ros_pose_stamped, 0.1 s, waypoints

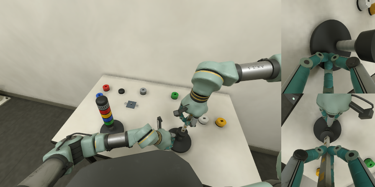R 347 -263 941, 0 0 -100, 99 -16 0, 3, tips 0 -11 146, 6 3 146, -7 9 146. L 335 -219 774, 13 -64 -76, 15 -74 65, 0, tips 0 6 146, 5 -2 146, -5 -2 146. Base. Head -10 45. Camera 104 -15 1393, 69 -12 -71, -18 -98 0
right_pose: {position: {x: 0.3471, y: -0.2626, z: 0.9409}, orientation: {x: -0.763, y: -0.647, z: 0.002, w: 0.001}}
right_gripper: {position: 0.0028}
right_thumb: {thumb_x: 0.0000, thumb_y: -0.0105, thumb_z: 0.1463}
right_index: {index_x: 0.0060, index_y: 0.0025, index_z: 0.1456}
right_middle: {middle_x: -0.0072, middle_y: 0.0085, middle_z: 0.1456}
left_pose: {position: {x: 0.3355, y: -0.2188, z: 0.7742}, orientation: {x: 0.933, y: 0.092, z: 0.034, w: 0.346}}
left_gripper: {position: 0.0000}
left_thumb: {thumb_x: 0.0000, thumb_y: 0.0062, thumb_z: 0.1460}
left_index: {index_x: 0.0046, index_y: -0.0019, index_z: 0.1463}
left_middle: {middle_x: -0.0051, middle_y: -0.0020, middle_z: 0.1461}
base: {forward: 0.0000, left: 0.0000, turn_left: 0.000}
head: {pan: -0.176, tilt: 0.787}

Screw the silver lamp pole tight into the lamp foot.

right_pose: {position: {x: 0.3504, y: -0.2649, z: 0.9411}, orientation: {x: -0.849, y: -0.529, z: 0.000, w: 0.000}}
right_gripper: {position: 0.0097}
right_thumb: {thumb_x: 0.0000, thumb_y: 0.0083, thumb_z: 0.1353}
right_index: {index_x: -0.0160, index_y: -0.0086, index_z: 0.1285}
right_middle: {middle_x: 0.0111, middle_y: -0.0086, middle_z: 0.1305}
left_pose: {position: {x: 0.3353, y: -0.2182, z: 0.7683}, orientation: {x: 0.934, y: 0.093, z: 0.032, w: 0.342}}
left_gripper: {position: 0.0501}
left_thumb: {thumb_x: 0.0000, thumb_y: -0.0245, thumb_z: 0.1223}
left_index: {index_x: -0.0329, index_y: 0.0190, index_z: 0.1064}
left_middle: {middle_x: 0.0323, middle_y: 0.0188, middle_z: 0.1067}
base: {forward: -0.0006, left: -0.0001, turn_left: 0.000}
head: {pan: -0.159, tilt: 0.786}
